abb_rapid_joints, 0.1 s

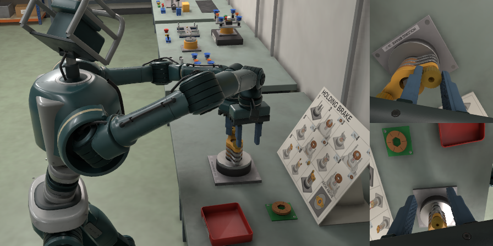R joints 126 26 -127 87 -56 75 139, 507 -155 208, 0 1 -100, -100 7 0, 47. L joints 84 12 -75 68 79 -101 -3, 546 50 139, 0 0 -100, 84 55 0, 28. Torso joints 398. Base. Camera -27 -1226 883, 27 85 -46, 95 -31 -1
T_ROB_R: MoveAbsJ [125.8,26.3,-127.1,86.5,-56.0,75.1,139.0], vmax, fine, tool0;
T_ROB_R: g_MoveTo 47.4;
T_ROB_L: MoveAbsJ [84.0,12.4,-74.9,68.2,79.0,-100.5,-2.8], vmax, fine, tool0;
T_ROB_L: g_MoveTo 28.5;
Set_torso [398.3];
Set_base [0.0,0.0,0.0];

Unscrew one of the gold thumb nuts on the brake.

T_ROB_R: MoveAbsJ [125.7,26.3,-127.2,86.5,-56.0,75.0,139.0], vmax, fine, tool0;
T_ROB_L: MoveAbsJ [83.7,12.3,-74.5,68.3,78.3,-100.6,25.1], vmax, fine, tool0;
T_ROB_L: g_MoveTo 0.0;
Set_base [0.0,-0.2,0.0];
